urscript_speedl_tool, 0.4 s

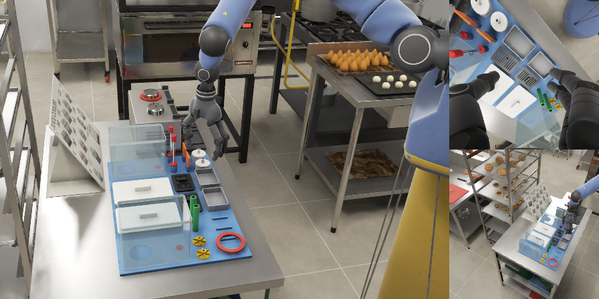R -22 809 1369, -1 100 0, 81 1 -59, 97, tips 0 -61 177, 15 59 178, -15 59 178. Base. Camera 1000, 3 51 86, 100 -6 0

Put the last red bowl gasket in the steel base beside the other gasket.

speedl(in_tool([-0.125, 0.202, 0.037, 0.00, 0.00, -0.28]), a=5)
rq_move(92)
set_thumb([0.000, 0.000, 0.000])
set_index([0.000, 0.000, 0.000])
set_middle([0.000, 0.000, 0.000])
set_base([0.000, 0.000, 0.000])
